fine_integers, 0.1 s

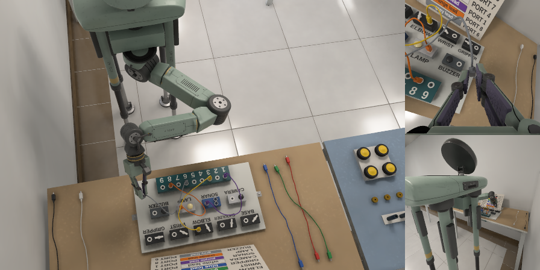R 720 -99 175, 64 -5 -77, 31 -90 31, 13. Base. Camera 1098 -32 1533, -38 15 -92, 24 97 6
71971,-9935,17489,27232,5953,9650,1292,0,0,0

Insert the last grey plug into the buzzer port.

73107,-8379,15907,28051,2838,11073,2,8,24,1
